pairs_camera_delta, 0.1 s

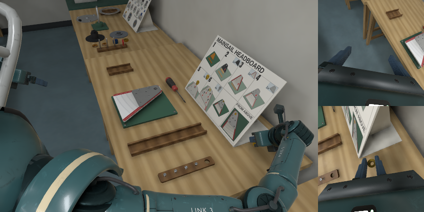R 349 117 844, -12 19 97, 98 -12 14, 23. L -501 -96 928, 18 12 98, 97 16 -20, 110. Base. Camera 1541, 0 -77 -63

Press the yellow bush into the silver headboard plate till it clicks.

R: position x=-27 y=-11 z=-25 rotation rx=+1.0 ry=+4.6 rz=+3.8 grip=-22 | L: position x=+0 y=+0 z=+0 | base forward=+0 left=+0 turn_left=+0.0
